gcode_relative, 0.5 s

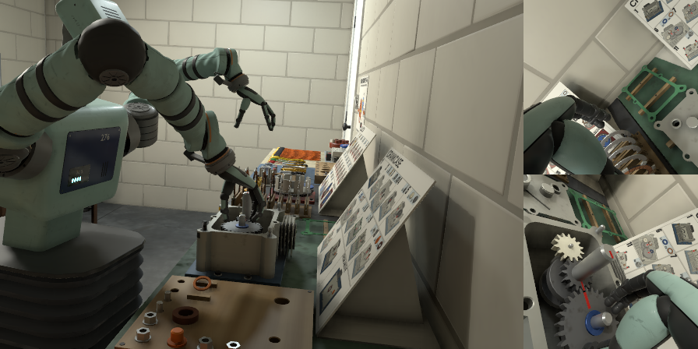R 449 38 973, 2 -6 -100, 78 63 -2, 46, tips 13 10 105, 17 69 106, 4 69 105. L 353 424 1132, 0 0 -100, -99 -16 0, 81, tips 13 10 103, 18 -89 104, 3 -90 105. Camera 741 -872 1241, -26 95 -18, 96 28 6

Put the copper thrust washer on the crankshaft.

T1 G91 G1 X-0.2 Y-2.9 Z7.3 A0.5 B0.1 C-0.3 S48.0
T1 M100 (thumb) 0.0 -3.7 0.1
T1 M100 (index) 0.0 2.6 0.0
T1 M100 (middle) 0.0 3.1 0.0
